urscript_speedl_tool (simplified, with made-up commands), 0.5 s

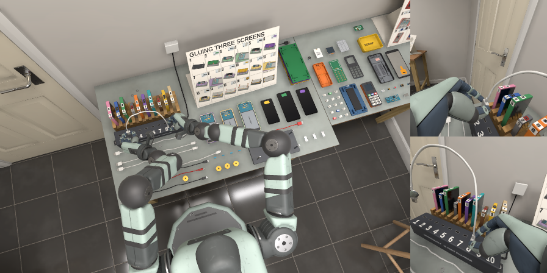R -129 1122 350, -62 76 -19, -28 1 96, 1, tips 13 30 104, 13 51 105, 6 37 55, -8 35 49. L -286 1062 300, -24 55 80, 96 1 28, 5, tips 13 -27 104, 13 -51 105, 6 -38 53, -8 -36 47. Base. Camera 1253, 2 96 26, 100 -2 0

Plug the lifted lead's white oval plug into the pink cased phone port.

right: speedl(in_tool([0.006, -0.004, 0.002, 0.00, 0.00, 0.00]), a=5)
right: rq_move(253)
right: set_thumb([0.003, -0.001, 0.002])
right: set_index([0.000, 0.000, 0.000])
right: set_middle([0.000, 0.000, 0.000])
right: set_ring([0.000, 0.000, 0.000])
left: speedl(in_tool([-0.001, -0.006, -0.004, 0.00, 0.00, 0.00]), a=5)
left: rq_move(255)
left: set_thumb([0.000, 0.000, 0.000])
left: set_index([0.000, 0.000, 0.000])
left: set_middle([0.000, 0.000, 0.000])
left: set_ring([0.000, 0.000, 0.000])
set_base([0.011, -0.016, 0.001])
